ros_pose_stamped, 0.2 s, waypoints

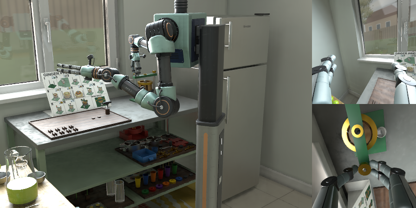R 581 -561 213, 0 0 -100, -79 61 0, 26, tips 0 -22 146, 12 21 147, -12 22 147. L 548 250 373, 100 -2 8, -1 -98 -18, 126, tips 0 75 145, 12 -74 147, -12 -74 147. Base. Camera -517 1692 650, 37 -89 -26, -92 -38 -1
right_pose: {position: {x: 0.5807, y: -0.5610, z: 0.2131}, orientation: {x: -0.440, y: 0.898, z: -0.001, w: 0.002}}
right_gripper: {position: 0.0263}
right_thumb: {thumb_x: 0.0000, thumb_y: -0.0219, thumb_z: 0.1458}
right_index: {index_x: 0.0115, index_y: 0.0211, index_z: 0.1472}
right_middle: {middle_x: -0.0115, middle_y: 0.0219, middle_z: 0.1472}
left_pose: {position: {x: 0.5483, y: 0.2498, z: 0.3735}, orientation: {x: -0.673, y: 0.068, z: -0.734, w: 0.057}}
left_gripper: {position: 0.1261}
left_thumb: {thumb_x: 0.0000, thumb_y: 0.0751, thumb_z: 0.1454}
left_index: {index_x: 0.0115, index_y: -0.0741, index_z: 0.1465}
left_middle: {middle_x: -0.0115, middle_y: -0.0741, middle_z: 0.1465}
base: {forward: 0.0000, left: 0.0000, turn_left: 0.000}

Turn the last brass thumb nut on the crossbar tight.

right_pose: {position: {x: 0.5811, y: -0.5611, z: 0.2131}, orientation: {x: -0.446, y: 0.895, z: 0.001, w: 0.001}}
right_gripper: {position: 0.0081}
right_thumb: {thumb_x: 0.0000, thumb_y: -0.0165, thumb_z: 0.1440}
right_index: {index_x: 0.0115, index_y: 0.0150, index_z: 0.1458}
right_middle: {middle_x: -0.0115, middle_y: 0.0167, middle_z: 0.1458}
left_pose: {position: {x: 0.5484, y: 0.2498, z: 0.3734}, orientation: {x: -0.673, y: 0.069, z: -0.734, w: 0.057}}
base: {forward: 0.0002, left: 0.0002, turn_left: 0.000}
